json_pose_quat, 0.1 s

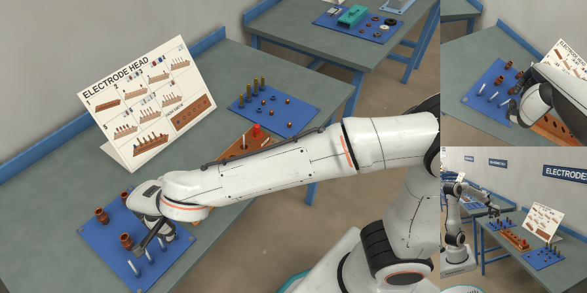R 479 346 101, 1 1 -100, 99 13 1, 5, tips 24 48 154, 25 86 156, 9 62 105, -14 57 94, -30 55 84. Base. Camera 46 449 826, 54 -41 -73, -66 -75 -7
{"arm": {"position": [0.479, 0.346, 0.101], "rotation": [0.000, -0.661, -0.751, -0.006], "gripper": 0.005, "thumb": [0.024, 0.048, 0.154], "index": [0.025, 0.086, 0.156], "middle": [0.009, 0.062, 0.105], "ring": [-0.014, 0.057, 0.094], "little": [-0.030, 0.055, 0.084]}, "base": [0.000, 0.000, 0.000]}

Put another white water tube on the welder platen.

{"arm": {"position": [0.479, 0.345, 0.093], "thumb": [0.024, 0.049, 0.154], "index": [0.025, 0.085, 0.156], "middle": [0.009, 0.062, 0.104], "little": [-0.029, 0.055, 0.084]}}
